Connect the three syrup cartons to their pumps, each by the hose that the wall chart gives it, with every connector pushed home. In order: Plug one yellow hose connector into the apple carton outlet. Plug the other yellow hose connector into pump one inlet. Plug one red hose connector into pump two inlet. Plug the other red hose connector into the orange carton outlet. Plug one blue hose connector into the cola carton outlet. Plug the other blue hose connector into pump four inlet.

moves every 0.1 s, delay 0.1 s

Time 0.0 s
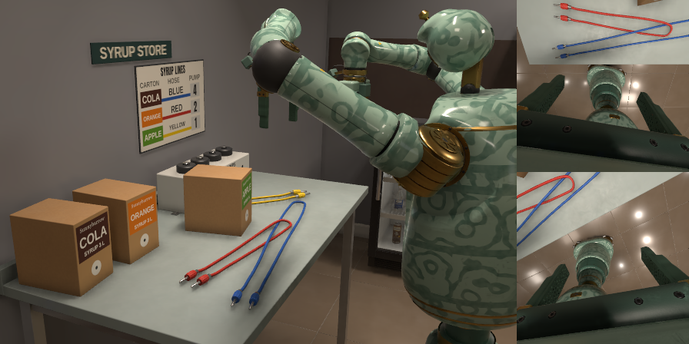C515 R569564610501600500561499579110e637521632 L512551547499600500561500579110e509512476

hold
B501499500
B502496499
R500500500 B504491497
R501500501 L501500501 B507486495
B510482494
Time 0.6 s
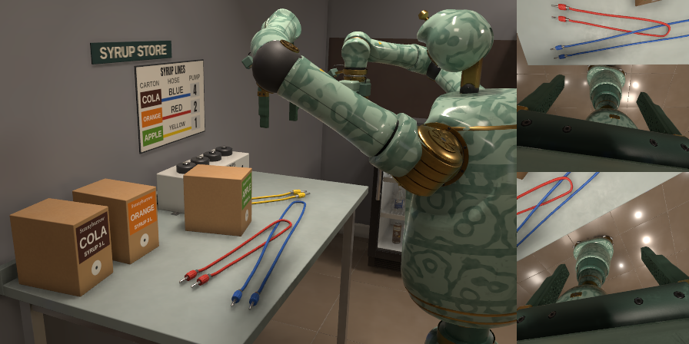C515 R570564613501600500561499579110e638521634 L513551550500600501562500579110e509512479

B512478493
B514474492
B516470491
L501499501 B518466489
B519462488
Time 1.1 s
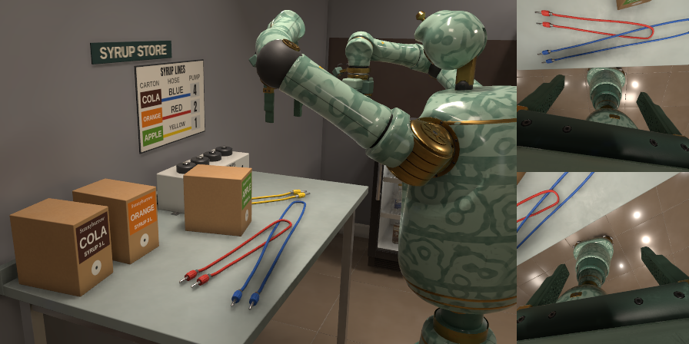C515 R576564629501600500563499577110e643521647 L517551567500600501564500577110e511512495

B521458487
B523456487
B524454486
B525451485
B526449484
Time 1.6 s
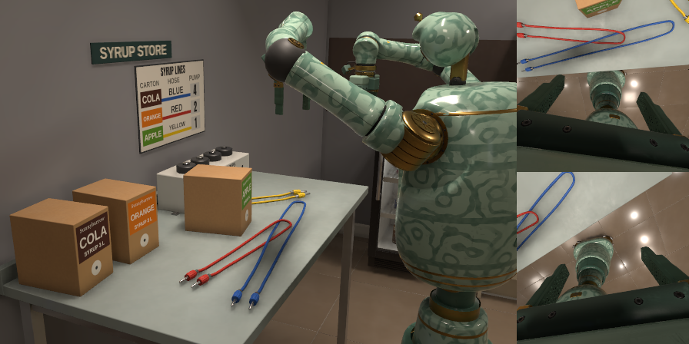C515 R587564656501600500567499574110e655521670 L525551598500600500568500574110e515512524

B527448483
B527447483
B528446483
B528446483
B528446483
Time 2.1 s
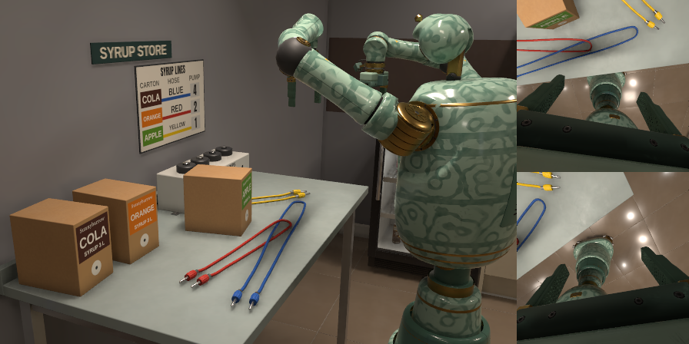C515 R602564688501600500571499570110e671521698 L537551634500600500572500569110e523512561

B527446484
B527447484
B526449484
B526451484
B525453485
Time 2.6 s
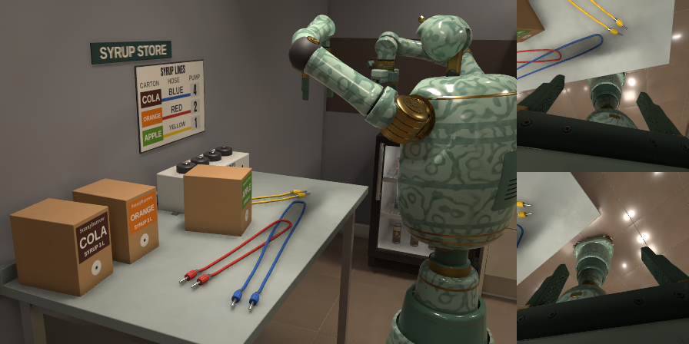C515 R620564720501600500575499566110e688521725 L551551669500600500576500565110e532512597

B523455486
B521458487
B520461488
B518465489
B517469490
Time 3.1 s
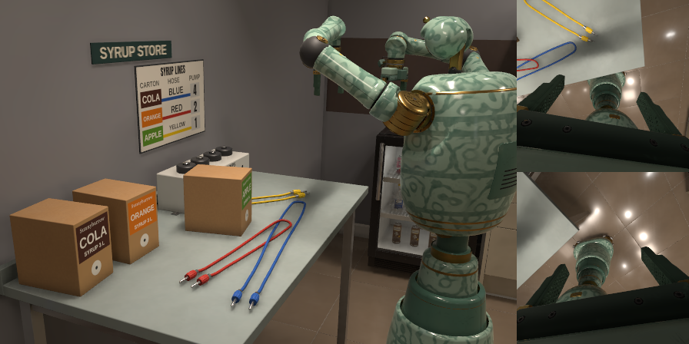C515 R635564744501600500579499562110e704521747 L564551697500600500579500561110e542512627

B515473491
B512476493
B510480494
B508485496
B505490497
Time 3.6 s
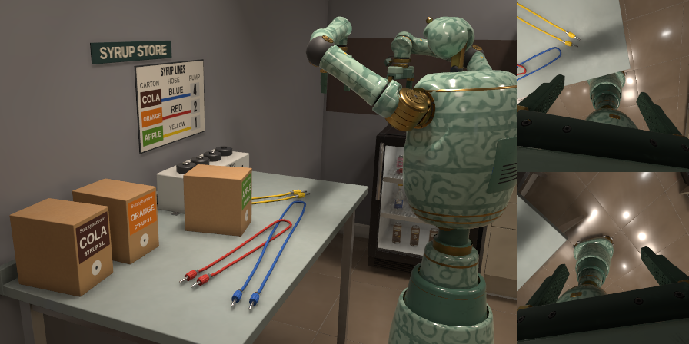C515 R644564758501600500580499560110e714521759 L572551712500600500581500559110e548512644

B503495498
hold
hold
hold
hold
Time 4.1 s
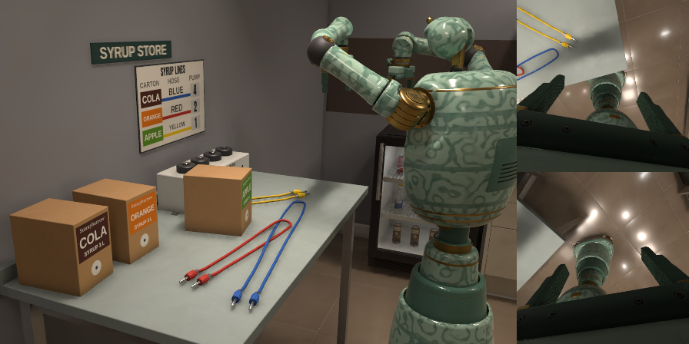C515 R645564759501600500580499559110e716521762 L573551715500600501581500559110e550512648

hold
L494509503503505502481
L487519507506511504460
L479530509510518506470
L476535509512522506472
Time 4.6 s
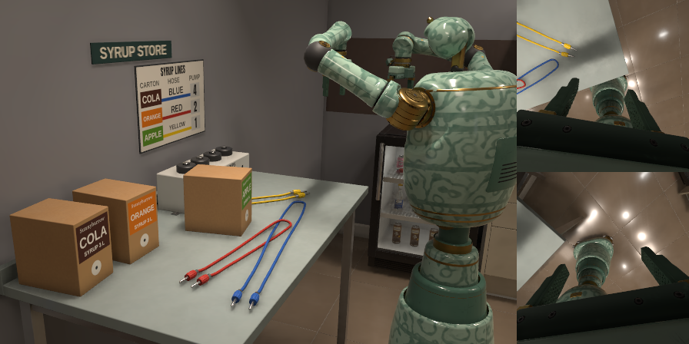C515 R645564759501600500580499559110e716521762 L569556717496600506587500550061e547516648

L476536505512526505500
L480532500511528503494
L484528493508528502500
L487525487506528501500
L489522481504529500500
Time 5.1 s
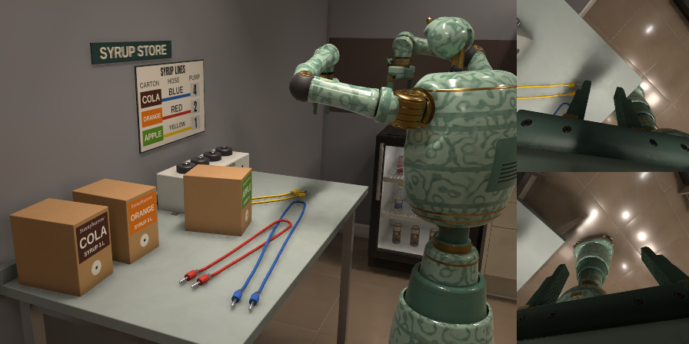C515 R645564760501600500580499559110e716521762 L559573717499597526600500505036e536538639

L491522477503530500500
L490524475503530499500
L488527473503529499500
L486534470503528498500
L484541468504526497500
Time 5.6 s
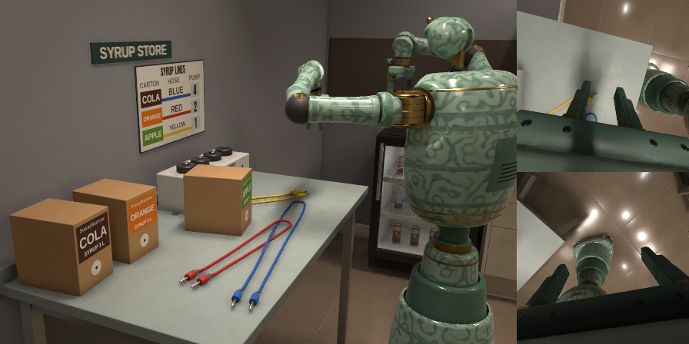C515 R645564760501600500580499559110e716521762 L552586705514595528589500454036e532553623

L485547470505523496500
L486550473506520496500
L488553477505518496500
L489554479505515496497
L491556482504512496500
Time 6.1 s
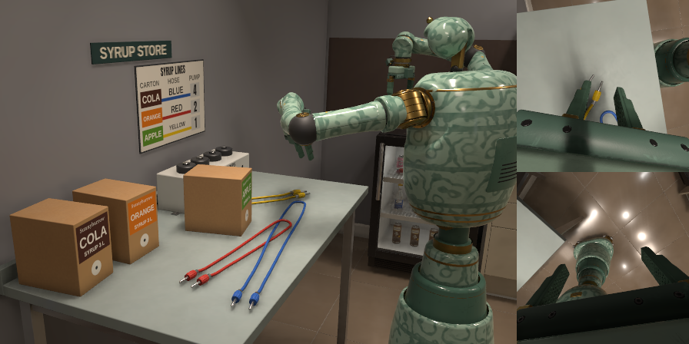C515 R645564759501600500580499559110e716521762 L544612691532591527565499424035e534565606

L492555485503510497500
L496545491502506498500
L499532496
L500516499
L501505500500500501500
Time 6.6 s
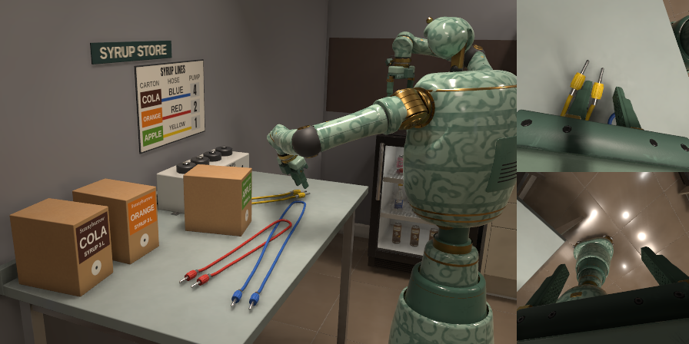C515 R645564760501600500580499559110e716521762 L541635686540588526555499417033e537574603

L500500500
hold
L500500500500500500497
L499502500500501500500
L498504500
